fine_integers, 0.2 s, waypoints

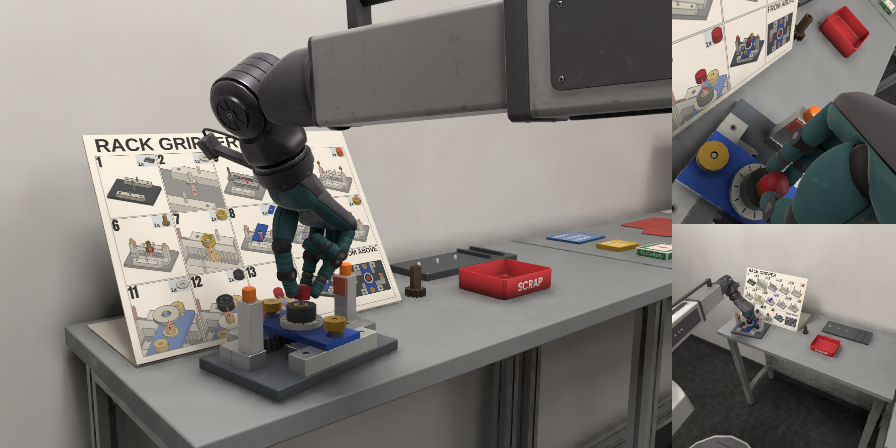R 699 26 93, 2 14 -99, 6 -99 -14, 13, tips 15 32 122, 23 61 123, 6 60 123, -7 29 64, -17 31 57. Camera 165 490 280, 71 -69 -16, -70 -72 -1
69907,2633,9263,-29976,-865,-309,1311,1475,3234,12160,2310,6084,12253,557,6005,12318,-743,2871,6430,-1681,3114,5684

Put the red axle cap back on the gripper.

69936,2765,9146,-31007,-918,-459,0,1517,4631,11665,2216,5325,12058,540,5029,11893,-765,2897,6304,-1630,3118,5759
